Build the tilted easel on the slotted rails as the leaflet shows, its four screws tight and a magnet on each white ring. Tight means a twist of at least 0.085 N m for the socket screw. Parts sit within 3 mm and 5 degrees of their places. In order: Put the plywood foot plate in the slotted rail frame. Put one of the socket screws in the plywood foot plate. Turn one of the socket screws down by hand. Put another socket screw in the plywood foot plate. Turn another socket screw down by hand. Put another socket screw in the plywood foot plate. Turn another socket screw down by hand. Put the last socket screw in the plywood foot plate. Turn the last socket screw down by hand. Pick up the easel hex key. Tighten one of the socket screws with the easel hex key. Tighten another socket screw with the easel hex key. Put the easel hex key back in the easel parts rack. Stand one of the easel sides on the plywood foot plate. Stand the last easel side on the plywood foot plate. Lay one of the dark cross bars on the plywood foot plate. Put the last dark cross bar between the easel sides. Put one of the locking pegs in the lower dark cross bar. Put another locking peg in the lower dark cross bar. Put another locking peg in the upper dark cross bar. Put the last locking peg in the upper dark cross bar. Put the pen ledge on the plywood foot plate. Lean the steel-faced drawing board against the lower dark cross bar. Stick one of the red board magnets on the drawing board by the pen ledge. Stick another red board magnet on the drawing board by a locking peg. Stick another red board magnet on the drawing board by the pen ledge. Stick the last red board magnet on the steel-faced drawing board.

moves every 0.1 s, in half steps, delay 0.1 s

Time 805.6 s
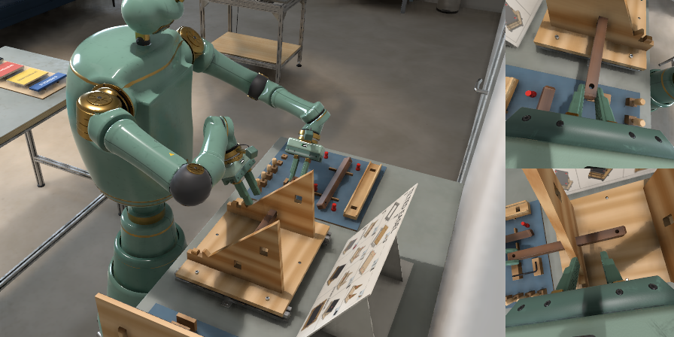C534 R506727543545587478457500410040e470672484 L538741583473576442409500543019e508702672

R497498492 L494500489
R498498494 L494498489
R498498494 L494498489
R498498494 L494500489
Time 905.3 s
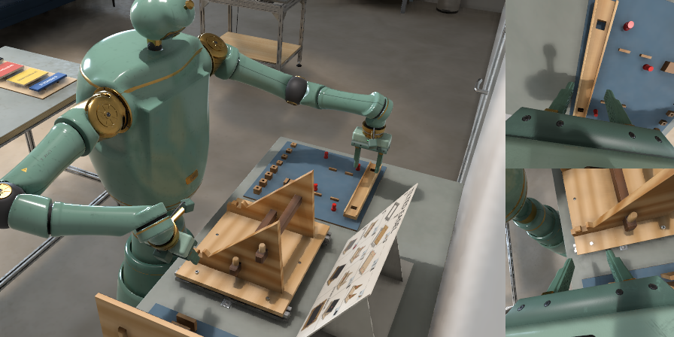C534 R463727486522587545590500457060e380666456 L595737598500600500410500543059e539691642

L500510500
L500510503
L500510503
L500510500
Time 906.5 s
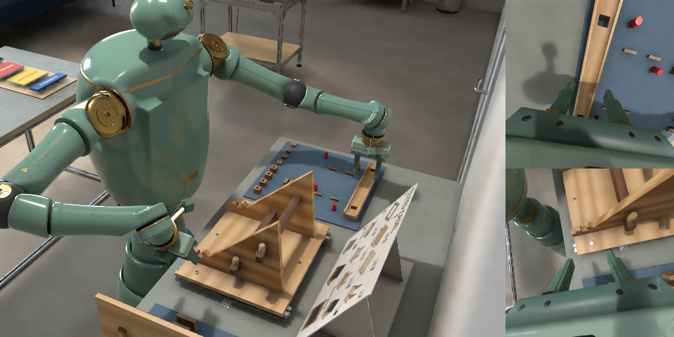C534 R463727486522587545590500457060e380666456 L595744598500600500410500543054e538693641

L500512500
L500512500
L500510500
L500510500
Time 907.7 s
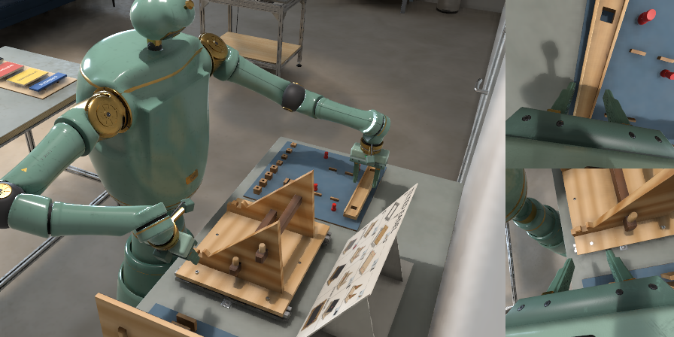C534 R463727486522587545590500457060e380666456 L596751598500600499410500543052e537696640

L498510501
L500510500
L500512500
L500510500
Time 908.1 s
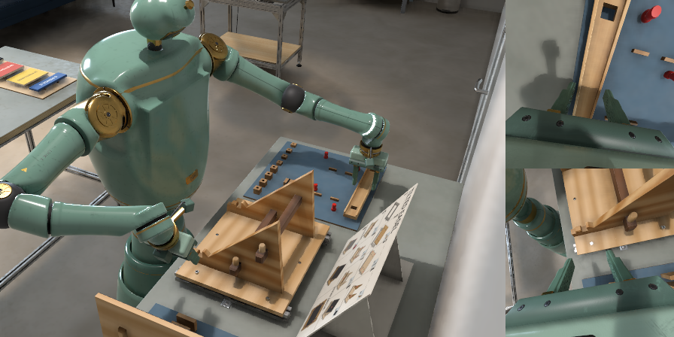C534 R463727486522587545590500457060e380666456 L596754599500600499410500543052e536696639

L498512501
L500510500
L500510500
L500510500
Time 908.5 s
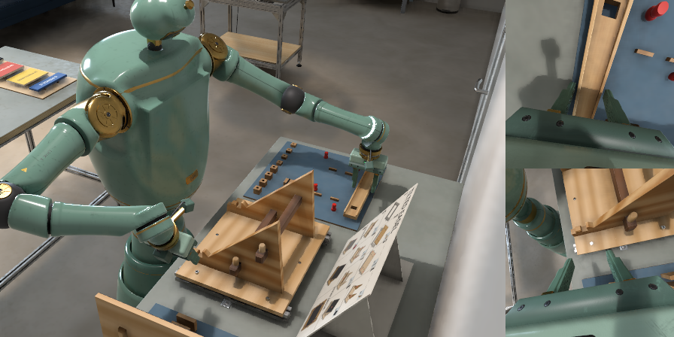C534 R463727486522587545590500457060e380666456 L596757599500600499410500543052e536697639

L498510501
L498506501
hold
hold
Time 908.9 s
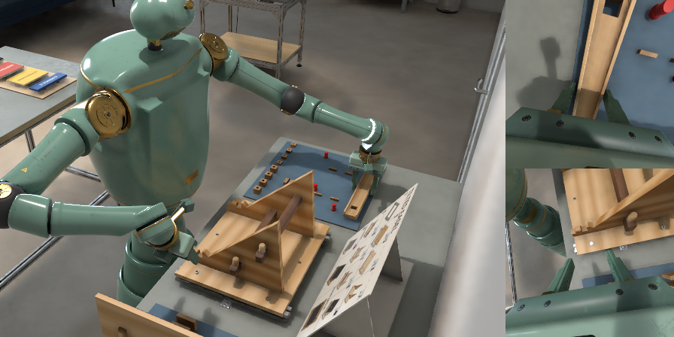C534 R463727486522587545590500457060e380666456 L596759598500600499410500543052e536698638

hold
hold
L500498500500500500460
L500498500500500500460
L500500500500500500460
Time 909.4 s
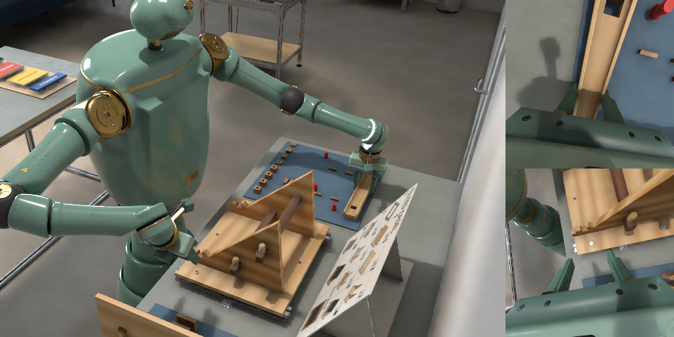C534 R463727486522587545590500457060e380666456 L596758598500600499410500543041e536698638

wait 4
L498492501
L498482501
L498476501
L500472500
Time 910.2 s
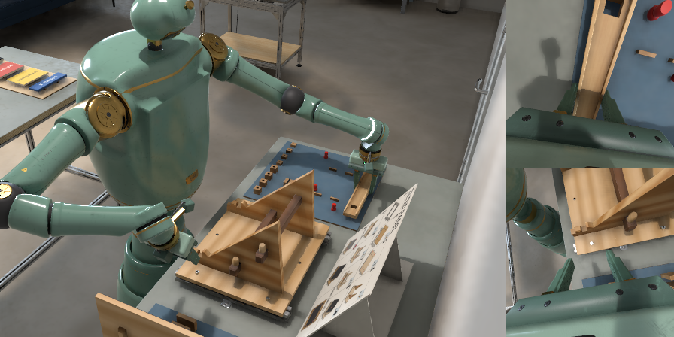C534 R463727486522587545590500457060e380666456 L596757598500600499410500543041e536697639

L497462500
L496454501
L497450502
L498454504
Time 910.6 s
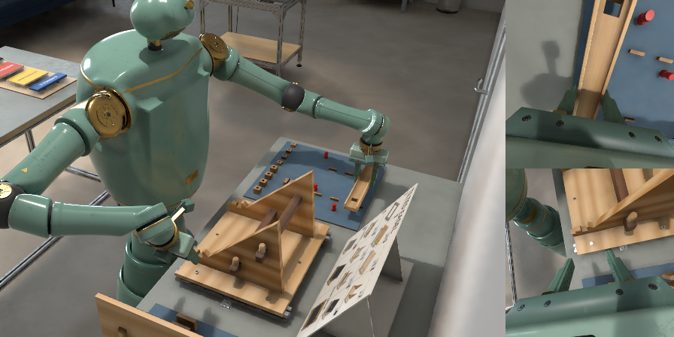C534 R463727486522587545590500457060e380666456 L595751598500600499410501543041e537695641

L497470502
hold
hold
hold
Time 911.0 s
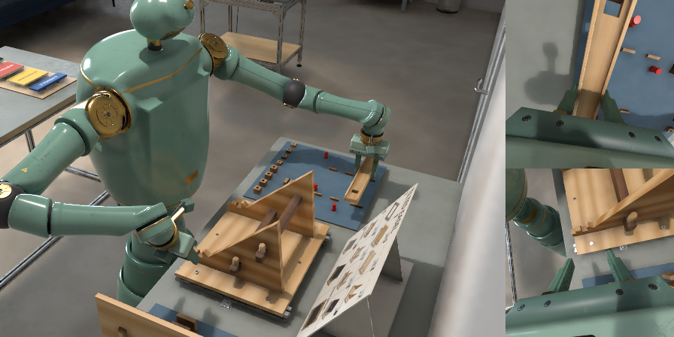C534 R463727486522587545590500457060e380666456 L595743599500600499410500543041e537693643

L500498500
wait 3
L476494508
L450490517
L427486526
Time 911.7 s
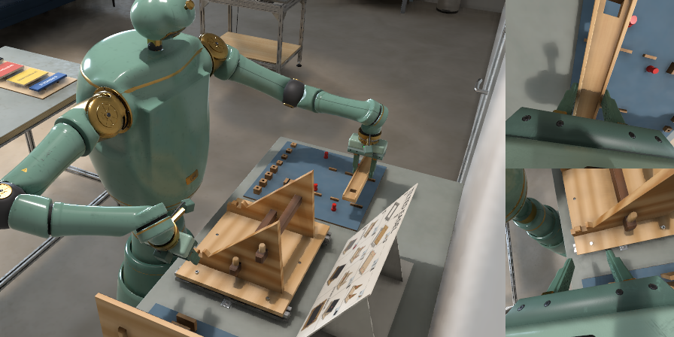C534 R464727486521587545590500457060e380666456 L592743600501600499410501543041e537694645

L415484530
L408482531
L405482530
L404484531
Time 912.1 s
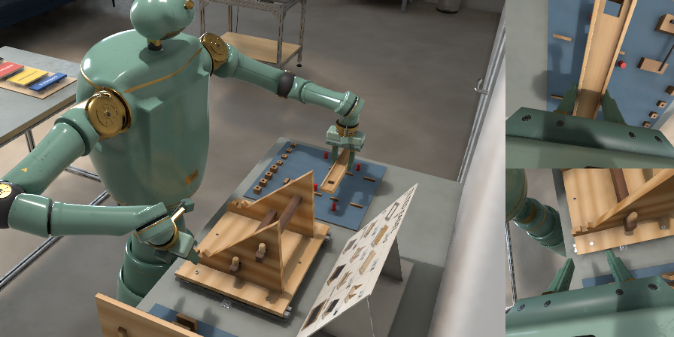C534 R463727486522587545590500457060e380666456 L575739606502600499410502543041e532694661

L405486530
L405488523e473480555
L404492514
L403494500
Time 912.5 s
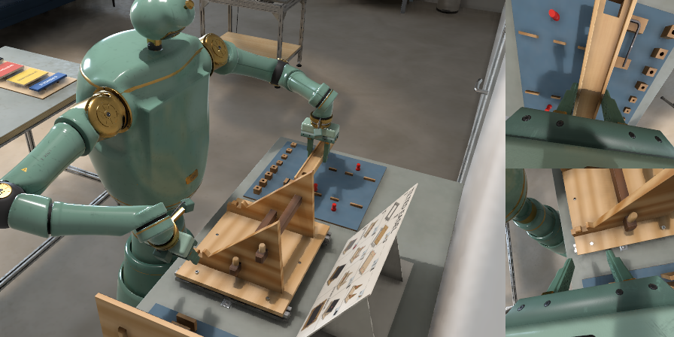C534 R463727486522587545590500457060e380666456 L555736611501600499410501543041e526690676

L404496489
L404498484
L404498484
L400496487
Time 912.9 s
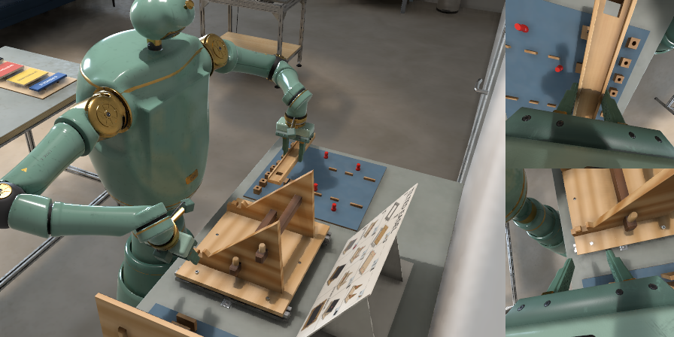C534 R463727486522587545590500457060e380666456 L535736609501600499410501543041e524688681

L401496484
L414498462
L430500435e533548413
L440500420
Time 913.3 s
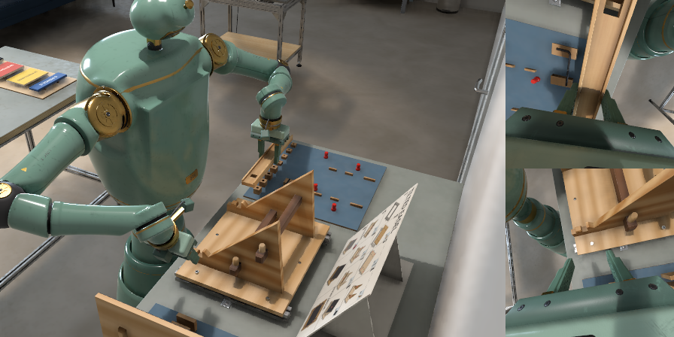C534 R463727486522587545590500457060e381666456 L516735604501600499409501542041e525691676

L445498416
L446498418
L448500419e520518386
L451502417
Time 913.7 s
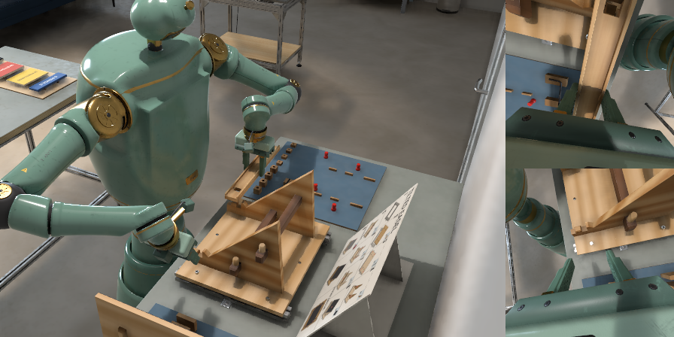C534 R463727486521587545590500457060e380666456 L504736586501600500410501543041e533698652

L454502415
L457502412e492510392
L459502411
L457504412
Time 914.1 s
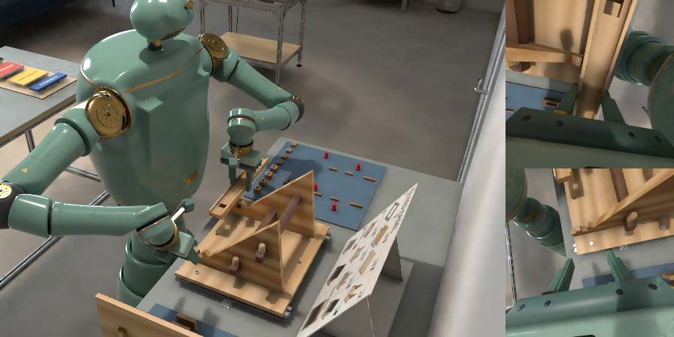C534 R463727486521587545590500457060e381666456 L495736568500600500410500543041e534700628

L457506412498500501500e468510407
L458506414
L461504414e456510421
L467502425
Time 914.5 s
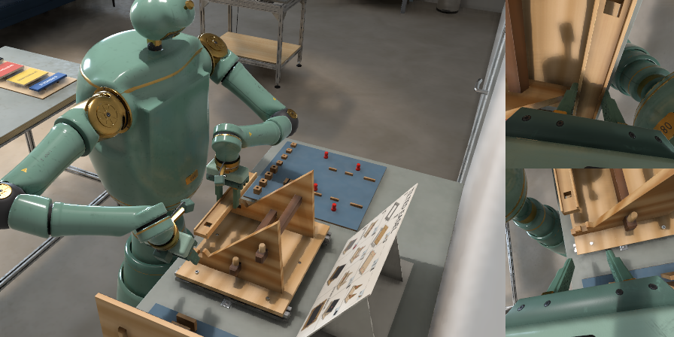C534 R463727486521587545590500457060e381666456 L486738549500600500410500543041e528701607

L473504440
L481506454e467512465
L484508465
L489506476
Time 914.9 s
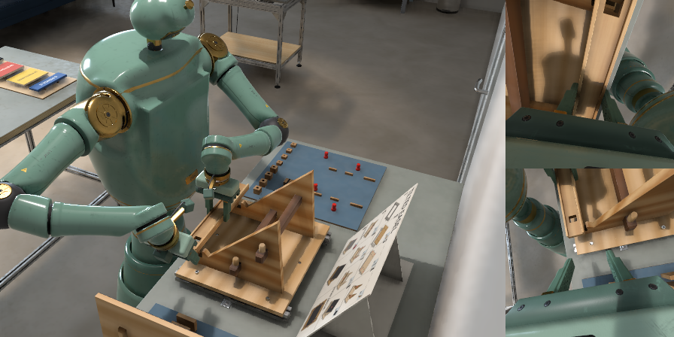C534 R463727486521587545590500457060e381666456 L480739537500600500410500543041e520702595

L494504485
L497502492
hold
hold
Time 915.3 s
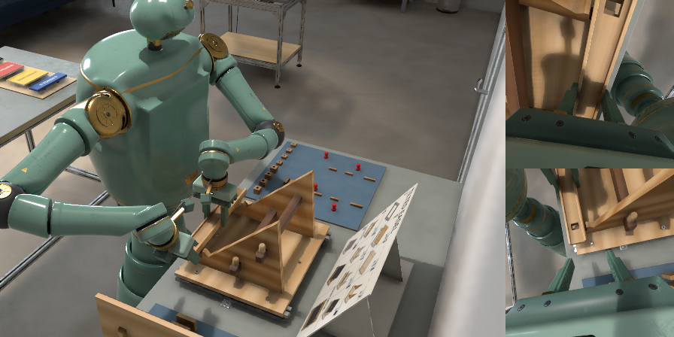C534 R463727486522587545590500457060e380666456 L479740534500600500410500543041e517703593

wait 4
L501500502
L503502500
L503502500
L501504502
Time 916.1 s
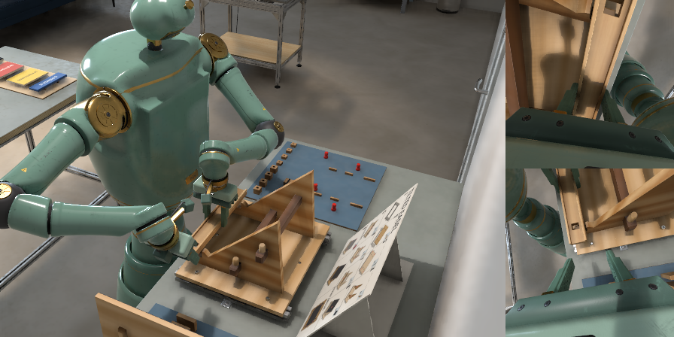C534 R463727486522587545590500457060e380666456 L480740534500600500410500543041e517704593

L501504502
L500504500
hold
hold
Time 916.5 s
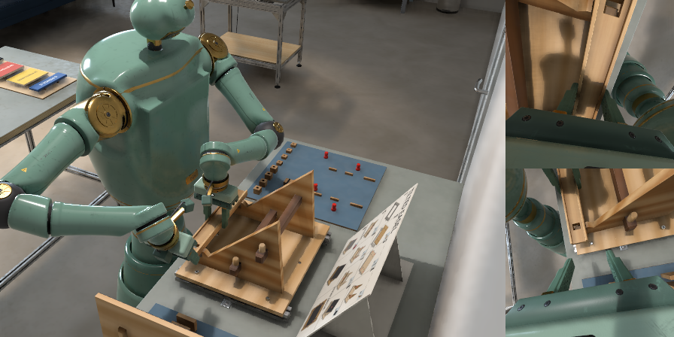C534 R463727486522587545590500457060e380666456 L480741534500600500410500543041e516704593

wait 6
L501500502
L501502502
hold
L498502501
L501504502
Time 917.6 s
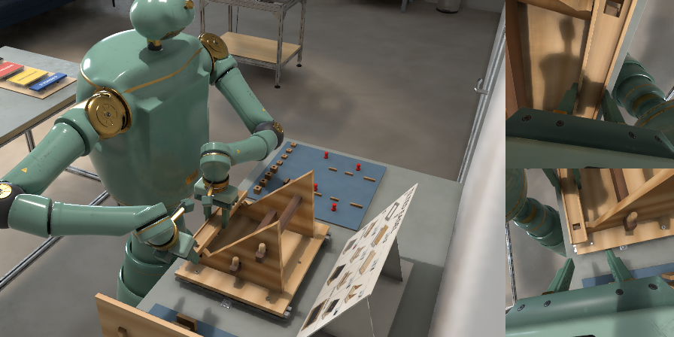C534 R463727486522587545590500457060e380666456 L480742534500600500410500543041e516705594

L501506502
L501506502
L500506500
L500506500
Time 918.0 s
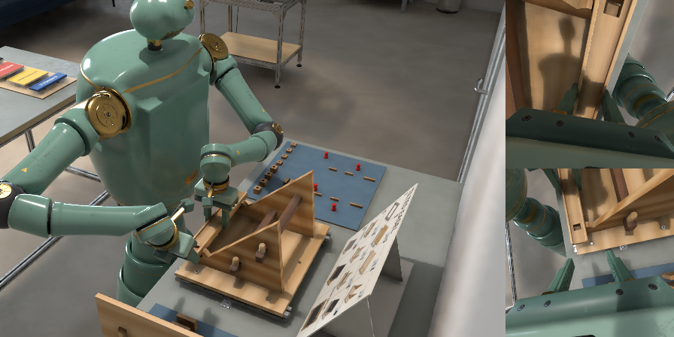C534 R463727486522587545590500457060e380666456 L480743534500600500410500543041e516706594

L500506500
L500506500
L500506500
L501506502
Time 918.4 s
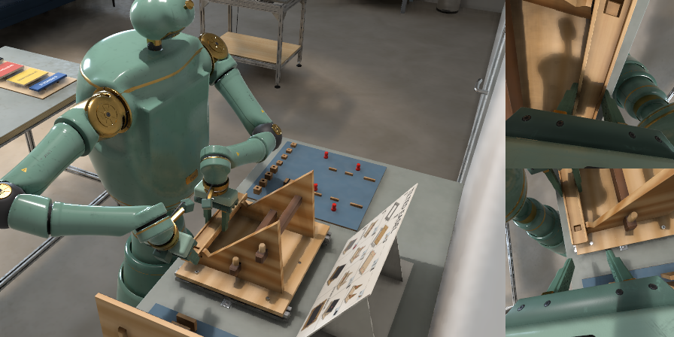C534 R463727486522587545590500457060e380666456 L480744534500600500410500543041e515707595

L501506502
L501506502e492510503
hold
L500498500
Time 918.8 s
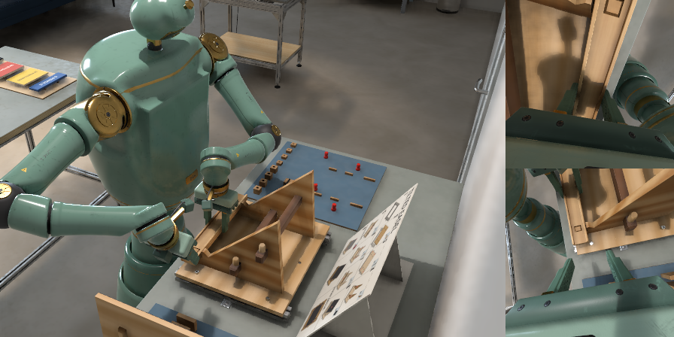C534 R463727486522587545590500457060e380666456 L480746534500600499410500543041e514708595

hold
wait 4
L500500500
L500504500
L500508500
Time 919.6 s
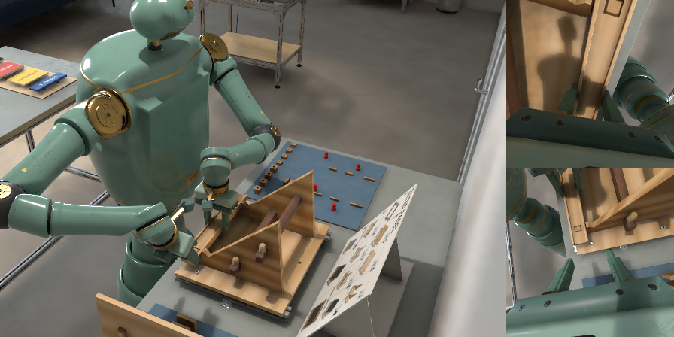C534 R463727486522587545590500457060e380666456 L480746534500600499410500543041e514708595

L501510502
hold
hold
L501508502
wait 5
L501504502500500500515
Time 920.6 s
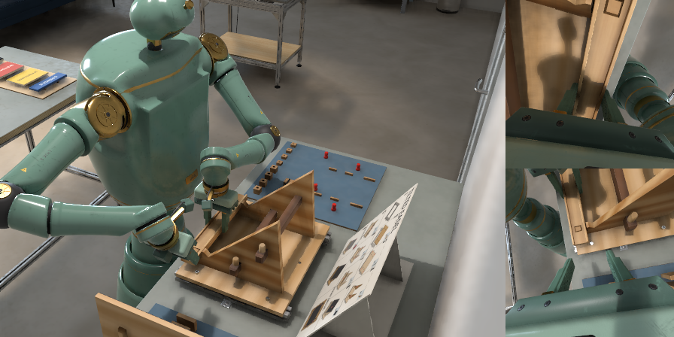C534 R463727486522587545590500457060e380666456 L480746534500600499410500543041e514708595

L501502502
hold
L498498501
hold
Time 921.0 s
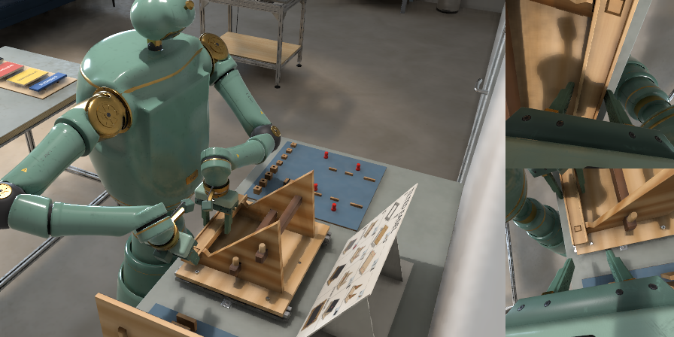C534 R463727486522587545590500457060e380666456 L480746534500600499410500543056e514708596

hold
hold
R499490496500500500485 L500488500
R497480490 L500476503
R496472485 L500464503
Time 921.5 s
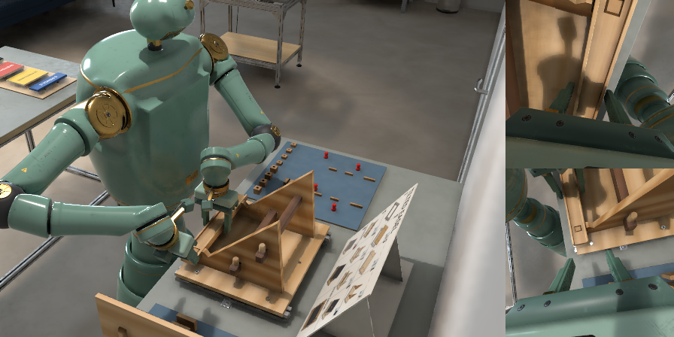C534 R463726485522587545590500457044e380666456 L480745534500600499409500543056e514708595

R497468482 L500460500
R496466478 L499456498
R496466478 L501458502500500500509e517468490
R497466480 L509462518497500502500
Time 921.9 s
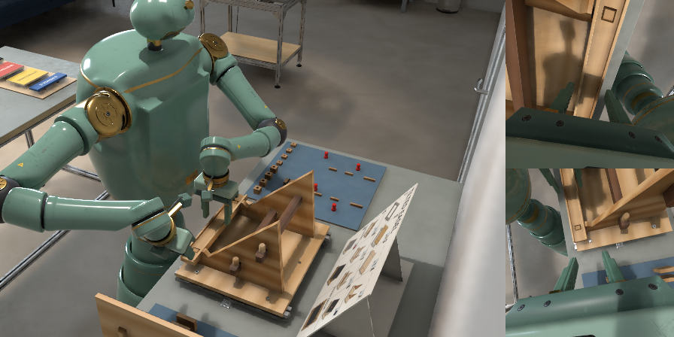C534 R463720481522587545590500457045e379662456 L480737534500600499410501543056e519700592

R500464480500500500491 L520470537492500506500
R500464483 L531480559488500507500e536514573
R498466484 L535486571483500508500
R499464486 L535490574483500508500
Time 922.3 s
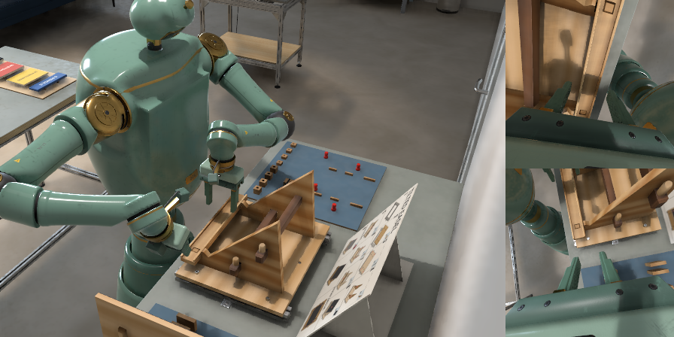C534 R462712477522587545590500457036e378660457 L484730541497600493410500543065e525699600

R502462486 L534490572483500508500e514534606
R502462486 L536492573483500508500
R502462486 L536494573484500509505
R502462486 L544494569484500509500e477530624
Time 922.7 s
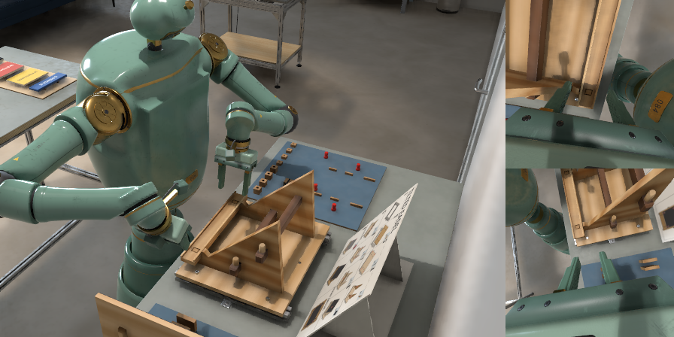C534 R462705474522587545590500457036e378659457 L491728556491598480409501543065e529706623

R503464488 L550498567482500509500
R502464486 L552502563482500509500
R502464486 L554502562483500508500e450516614
R502462486 L552500561482500506500
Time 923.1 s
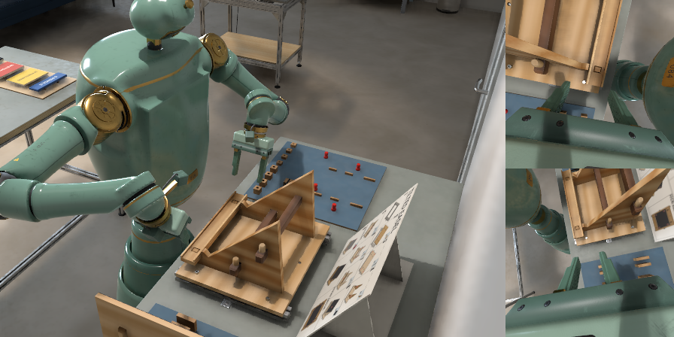C534 R463697471522587545590500457036e380660456 L502727570484593467410500543070e522711650

R503464488 L551500559482500506500
R500472490 L540500547486500505500
R501482494 L527500530491498504500e471500541
R499492496 L512500513
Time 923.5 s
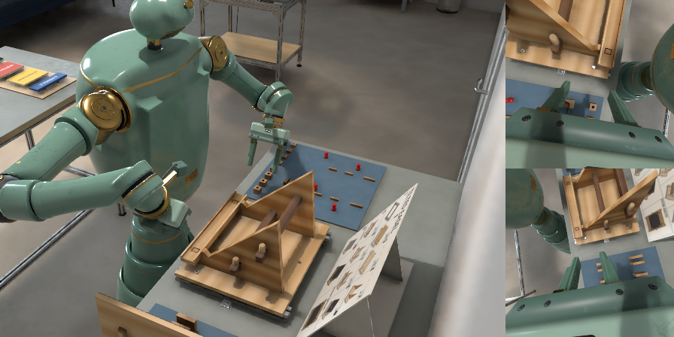C534 R463689468522587545590500457036e383661455 L512727582480587456410500543070e512711669

L504500505
R500498500 L500500500500500500500
hold
hold
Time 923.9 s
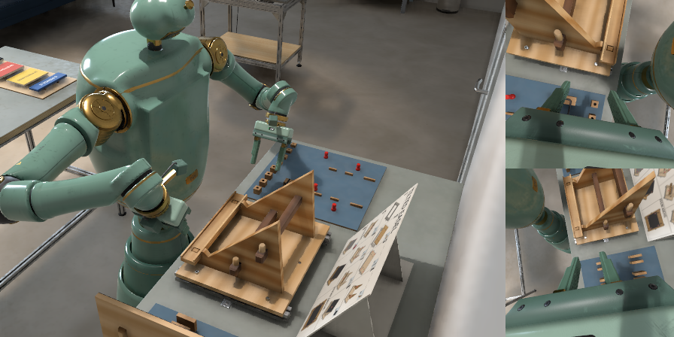C534 R463688467522587545590500457036e383661455 L514727584479586454409500542070e510712672

hold
R500500500
R502502496497504500500
R508502491496508498500
R512502486493512498500
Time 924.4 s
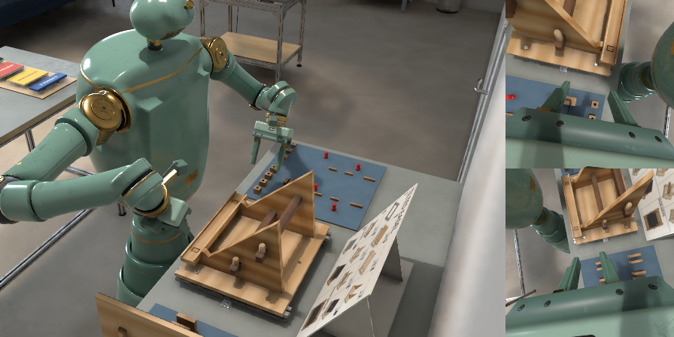C534 R464689467523587544589499455036e383661455 L514727584479586454409500542070e510712671

R517504480492514496500
R520506473491518494500
R523506468490522493500
R527504460486526491500
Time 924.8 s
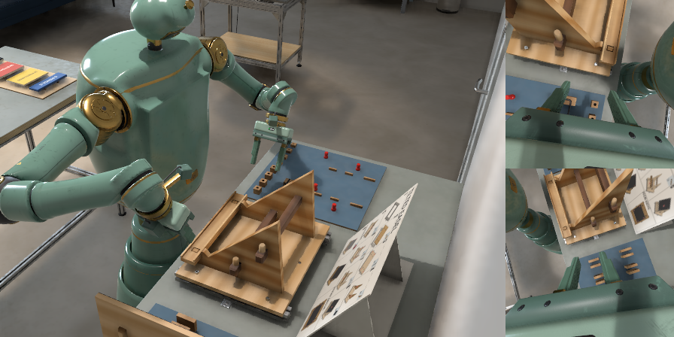C534 R468690462530589536584494446036e383661455 L514727584479586454409500542070e510712671

R531502452483530488500
R535498444481530484500
R537494435477532479500
R538488430475532476500
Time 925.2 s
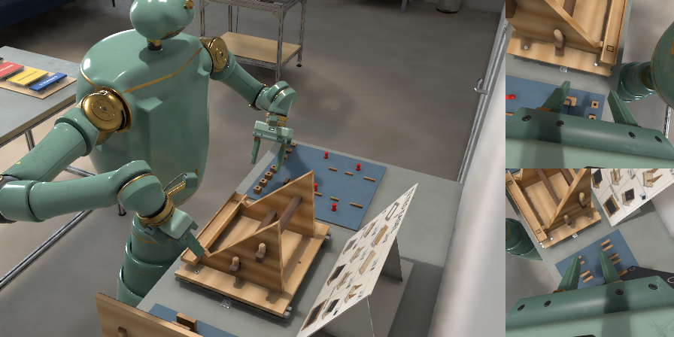C534 R474690452542589520572481433036e383661455 L514727584479586454409500542070e510712671

R538478424471530474500
R539468419469530471500
R538458417465528466500
R536446418461524461500
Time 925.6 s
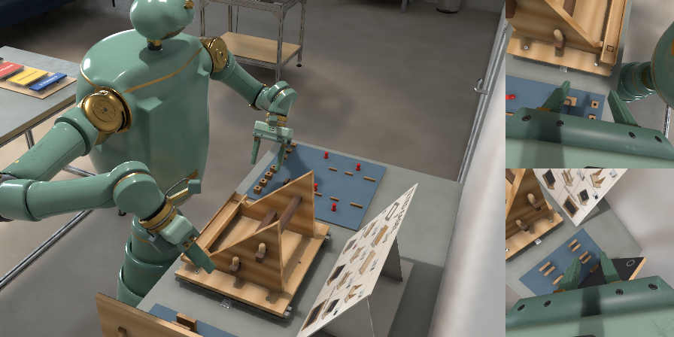C534 R483685434560579488547453425036e381661455 L514727584479586454409500542070e510712671

R534432422457518459500
R530420430456512458500
R527410443453506457500
R526402458449500458500
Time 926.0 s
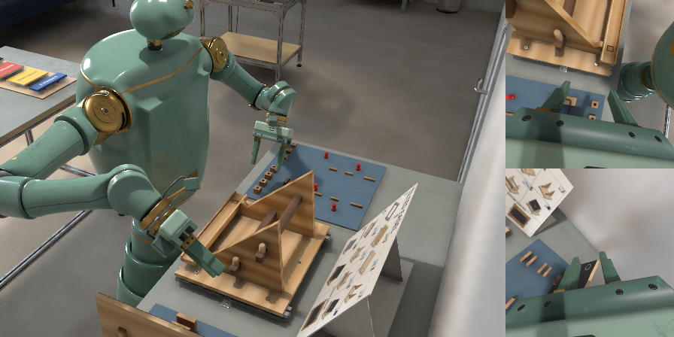C534 R490671418576551460521422440036e379659456 L514727584479586454409500542070e510712671

R525398479449492461500
R521398502445484463500
R519404523445476466500
R516416545445468473500
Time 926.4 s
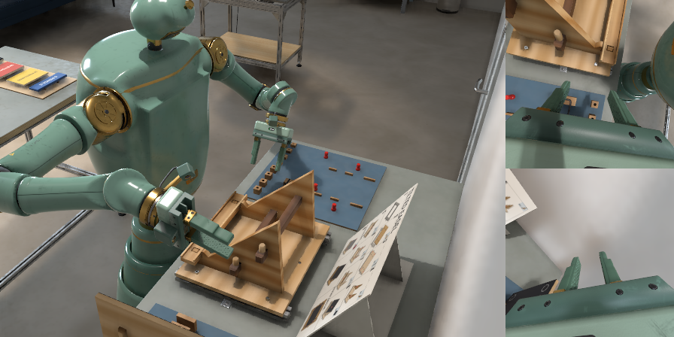C534 R495650415588511455500403475036e377657457 L514727584479586454409500542070e510712671

R515434564446464481500
R511454579444458489500
R510478590446454498500
R502500593448454504500
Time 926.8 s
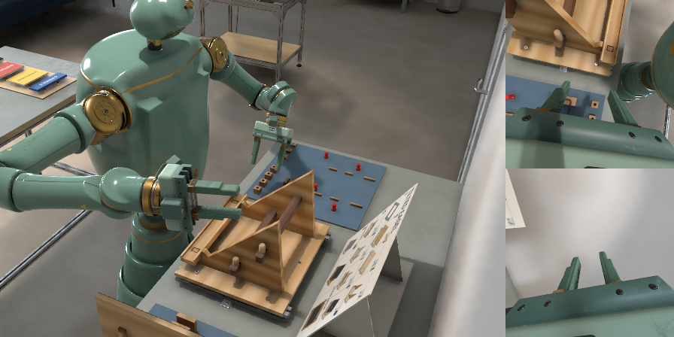C534 R498638429598488482490401513036e375654458 L514727584479586454409500542070e510712671

R494520586450456513500e495494504
R488534571449462518500 Le500500500
R482548553446466525500e497496502
R478550534447472527500 Le494498499
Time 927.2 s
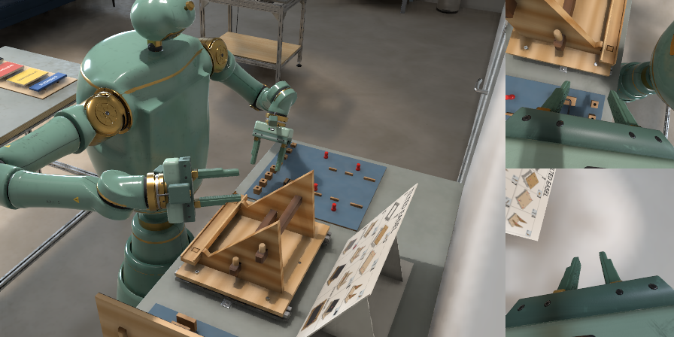C534 R497643446599498514491412546036e374652459 L514727584479586454409500542070e511712671

R473564517449478533500e498498501
R468566501453482535500
R465572486456486538500
R461568474459492538500e498496501 L501498502
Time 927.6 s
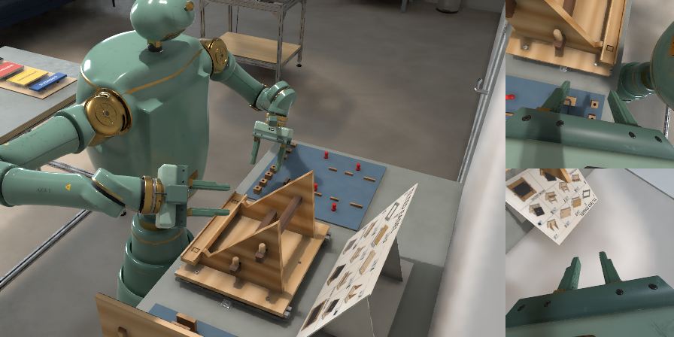C534 R491656448593528524501432574036e373651460 L514727584479586454409500542070e511712671

R457564465461496539500
R453558457466500538500
R453554453469504538500e498496501
R452546449470508537500
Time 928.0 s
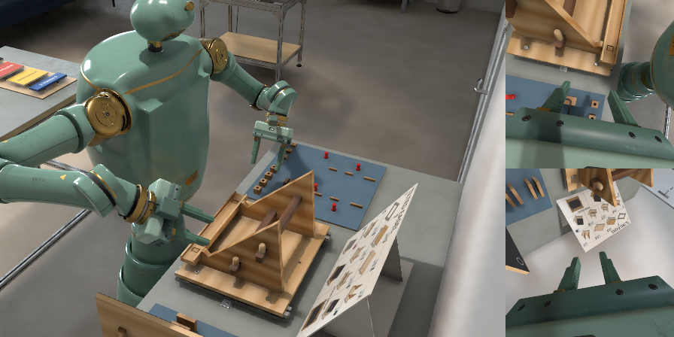C534 R482670441580558515515457589036e372649460 L514727584479586454409500542070e511712672

R451538447473510535500e500500500
R450530450477510532500
R451524451480510527500e500500500
R455518453482512526500
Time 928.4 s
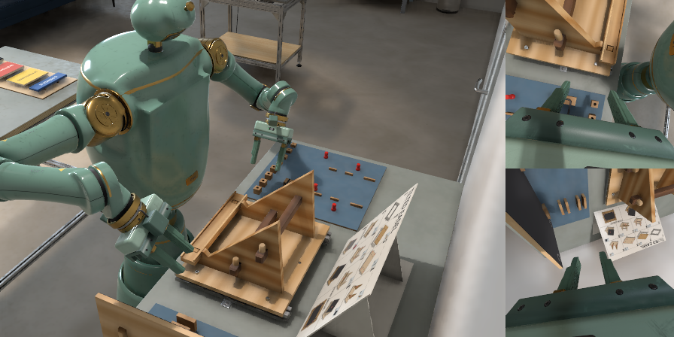C534 R472677429564577498529479593036e372649460 L514727584479586454409500542070e511712672

R460512460484512522500
R465508466487512520500
R471504471489510516500e499502498
R476504478491508512500
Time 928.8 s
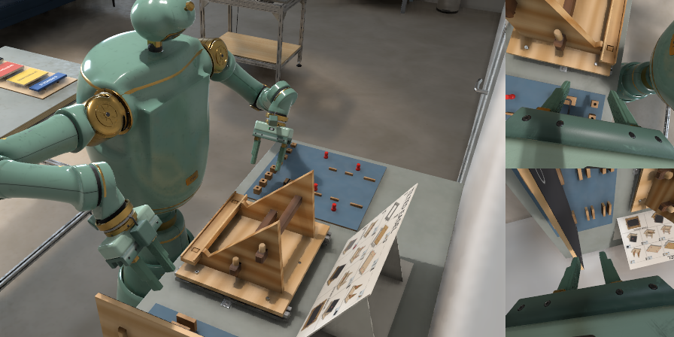C534 R464680422552584486538492592036e371648461 L514727584479586454409500542070e511712672

R482502483493506508500
R487504490496504505500
hold
R497498500498500501500
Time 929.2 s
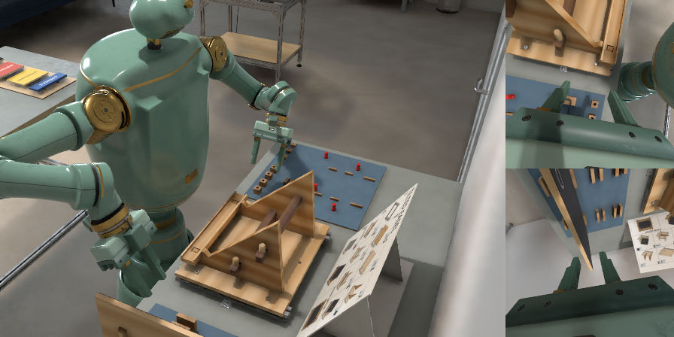C534 R460681418546586479543499590036e371648461 L514727584479586454409500542070e510712672

R498498501
hold
hold
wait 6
R500500500500500500496
